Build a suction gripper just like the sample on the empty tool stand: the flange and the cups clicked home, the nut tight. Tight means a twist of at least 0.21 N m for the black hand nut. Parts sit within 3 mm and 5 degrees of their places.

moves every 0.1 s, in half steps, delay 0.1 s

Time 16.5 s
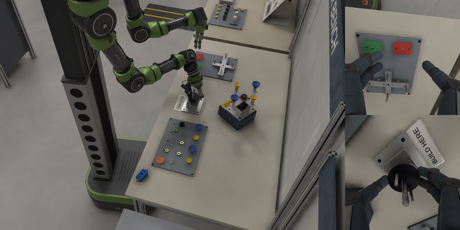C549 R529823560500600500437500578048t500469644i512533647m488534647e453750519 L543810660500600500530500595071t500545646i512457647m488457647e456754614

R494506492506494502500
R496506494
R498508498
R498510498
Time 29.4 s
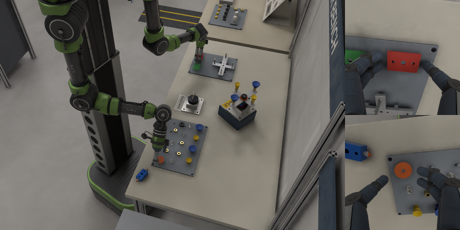C549 R484827469500600500530500595052t500465646i512534646m488534647e405755497 L545836660500600498530502595069t500544645i512458647m488458647e479755588

Lt500492499i500505499m500505499
Lt500490499i500507499m500507499
Lt500490499i500508499m500508499
Lt500491499i500508499m500508499
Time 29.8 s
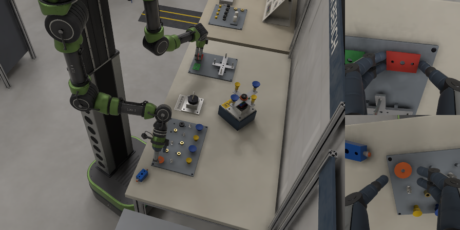C549 R484827469500600500530500595052t500465646i512534646m488534647e405755497 L545836660500600498530502595055t500536645i512464646m488464646e479755588

Lt500491499
hold
hold
L496478496
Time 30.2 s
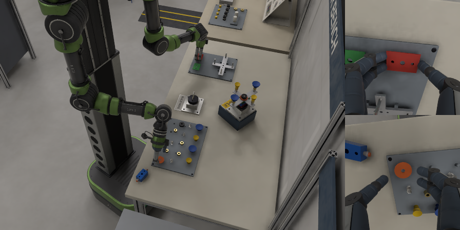C549 R484827469500600500530500595052t500465646i512534646m488534647e405755497 L545836660500600498530502595054t500536645i512465646m488465646e479755588

L496454488
L491430460500500498500
L486422428498500496500
L481426397
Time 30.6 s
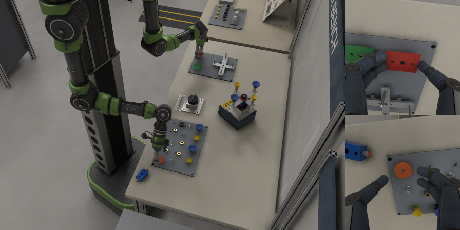C549 R484827470500600500530500595052t500465646i512534646m488534647e405755497 L544829657500600498530502595053t500535645i512465646m488465646e477755586

L477436379498500494500
L476446369
L474454365498498494500
L476458363496498494500
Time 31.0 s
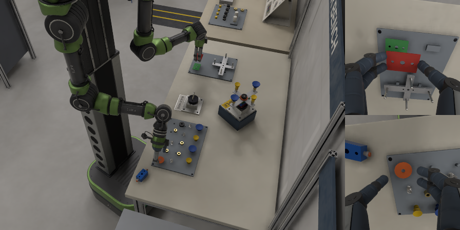C549 R484827469500600500530500595052t500465646i512534646m488534647e405755497 L541819638503600497530502595053t500535645i512465646m488465646e464754577

L476464361
L479470379496500496500
L484482420
hold
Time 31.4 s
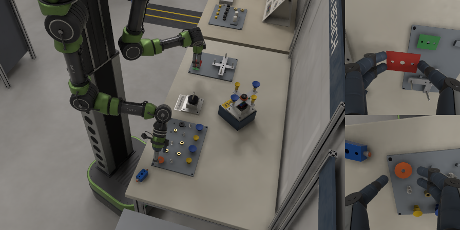C549 R484827469500600500530500595052t500465646i512534646m488534647e405755497 L538813617505600497529502596053t500535645i512465646m488465646e449751575

hold
hold
hold
hold
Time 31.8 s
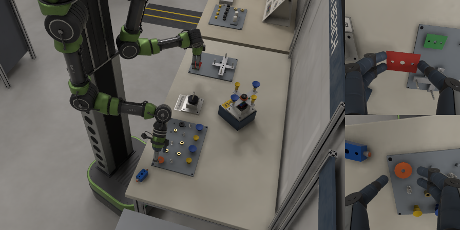C549 R484827469500600500530500595052t500465646i512534646m488534647e405755497 L537812614506600496529502596053t500535645i512465646m488465646e446750576

hold
L502480492
L507464480500500498500
L517458448
L524466415498500496500
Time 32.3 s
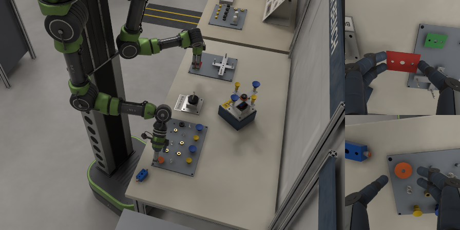C549 R484827469500600500530500595052t500465646i512534646m488534647e405755497 L538810613506600496529502596053t500535645i512465646m488465646e446750577

L525476385
L520486368496500496500
L504492362496500496500
L490498360496500494500
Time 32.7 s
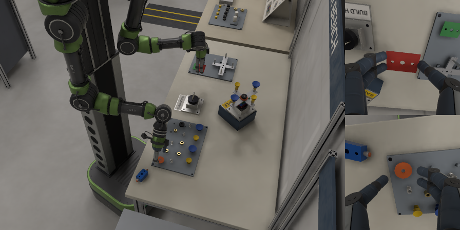C549 R484827469500600500530500595052t500465646i512534646m488534647e405755497 L542806594508600495529502596053t500535645i512465646m488465646e446750589

L470502365
L455508373496500496500
L445512390496500496500
L442516408
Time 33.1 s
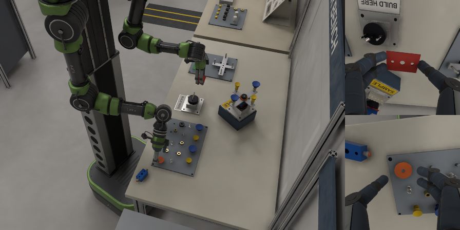C549 R484827469500600500530500595052t500465646i512534646m488534647e405755497 L539806575511599495529502596053t500535645i512465646m488465646e449750597

L448520433
L455524453
L471524473498500500500
L482520488
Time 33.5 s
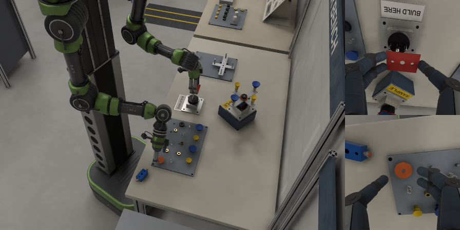C549 R484827469500600500530500595052t500465646i512534646m488534647e405755497 L530809561513599494529502596053t500535645i512465646m488465646e453750605

L492514496
L496508500498500500500
hold
hold
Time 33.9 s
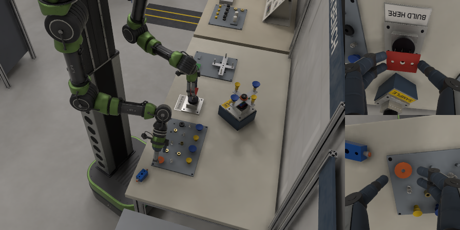C549 R484827469500600500530500595052t500465646i512534646m488534647e405755497 L528812560513599493529503596053t500535645i512465646m488465646e453750606

hold
L498498500496498494500
L500496502494498490500
L500498502494498490500
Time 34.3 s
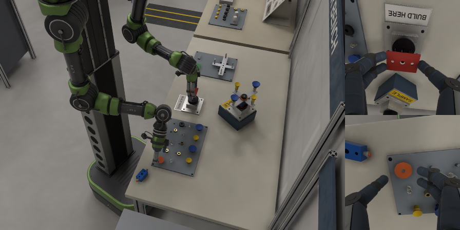C549 R484827469500600500530500595052t500465646i512534646m488534647e405755497 L528812560513599493529503596053t500535645i512465646m488465646e453750606

L500502502
L498506502
L498508500
L498508500
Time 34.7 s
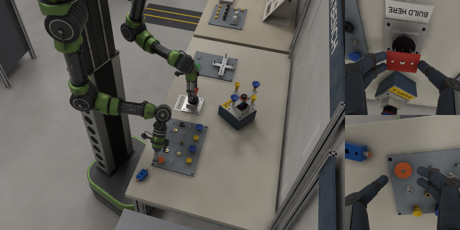C549 R484827469500600500530500595052t500465646i512534646m488534647e405755497 L529812561518598490528504596053t500535645i512465646m488465646e451749608

L498506500
L498504500
hold
hold
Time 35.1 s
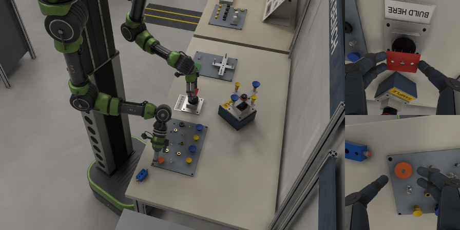C549 R484827469500600500530500595052t500465646i512534646m488534647e405755497 L529813560518598490528504596053t500535645i512465646m488465646e451749608

hold
L498504502
L496508502
L496512502
L498514502
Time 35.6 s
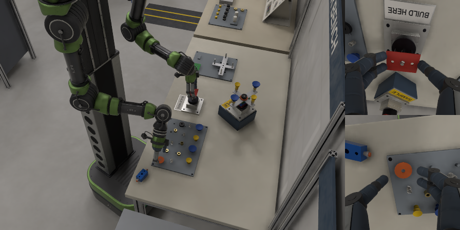C549 R484827469500600500530500595052t500465646i512534646m488534647e405755497 L529814561518598490528504596053t500535645i512465646m488465646e451749608

L498512502
L500510500
L500508500500500502500
L500506500502500506500
